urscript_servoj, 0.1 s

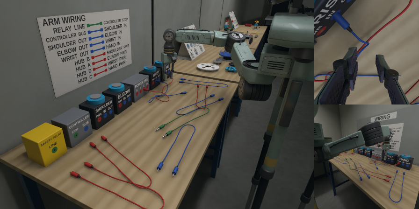R joints 69 110 -87 91 110 -92 65, 723 -195 93, 0 0 -100, -68 -74 0, 30. Torso joints 618. Base. Camera 202 954 547, 41 -79 -46, -89 -46 0
servoj([1.2078, 1.9211, -1.5197, 1.5894, 1.9193, -1.6119, 1.1409])
rq_move(190)
set_torso([0.618])
set_base([0.000, 0.000, 0.0000])

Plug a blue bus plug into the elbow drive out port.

servoj([1.2414, 1.9111, -1.4949, 1.6409, 1.9135, -1.6198, 1.5389])
set_base([0.000, 0.000, 0.0001])
